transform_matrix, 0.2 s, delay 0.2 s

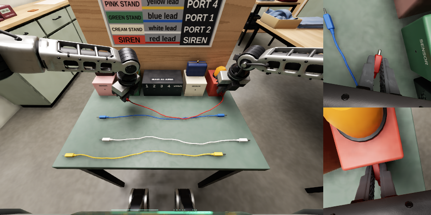R 545 -288 58, 30 0 -95, -1 -100 0, 11. L 493 166 61, 16 30 -94, 88 -48 0, 11. Base. Head 0 50. Camera 116 0 447, 64 0 -77, 0 -100 0
right matrix: 0.953 -0.012 0.304 0.545 -0.012 -1.000 -0.001 -0.288 0.304 -0.002 -0.953 0.058; gripper: 0.011
left matrix: 0.447 0.880 0.163 0.493 0.827 -0.476 0.300 0.166 0.341 0.000 -0.940 0.061; gripper: 0.011
base: 0.000 0.000 0.000
head: 0.001 0.879

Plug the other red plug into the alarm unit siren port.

right matrix: 0.955 -0.012 0.296 0.552 -0.012 -1.000 -0.001 -0.288 0.296 -0.002 -0.955 0.058; gripper: 0.005
left matrix: 0.447 0.880 0.161 0.493 0.827 -0.476 0.300 0.166 0.340 -0.001 -0.940 0.061; gripper: 0.000
